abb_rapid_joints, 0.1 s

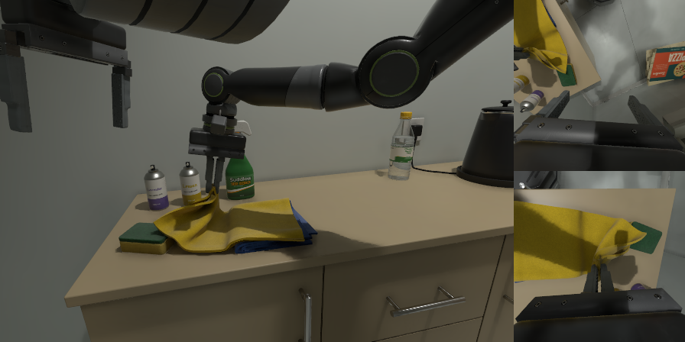R joints 46 0 49 10 -83 55, 673 -123 100, 14 13 -98, 68 71 19, 5. L joints 57 -5 62 -5 -113 26, 667 102 266, 10 12 -99, -21 97 9, 110. Torso joints 839. Camera 299 244 286, 55 -79 -29, -83 -56 -4
T_ROB_R: MoveAbsJ [46.4,-0.3,48.6,9.9,-83.5,54.5], vmax, fine, tool0;
T_ROB_R: g_MoveTo 4.9;
T_ROB_L: MoveAbsJ [57.5,-5.0,61.8,-5.0,-112.6,26.1], vmax, fine, tool0;
T_ROB_L: g_MoveTo 110.0;
Set_torso [839.4];

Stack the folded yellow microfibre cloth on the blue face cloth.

T_ROB_R: MoveAbsJ [45.6,0.6,50.3,10.9,-87.2,45.2], vmax, fine, tool0;
T_ROB_R: g_MoveTo 3.5;
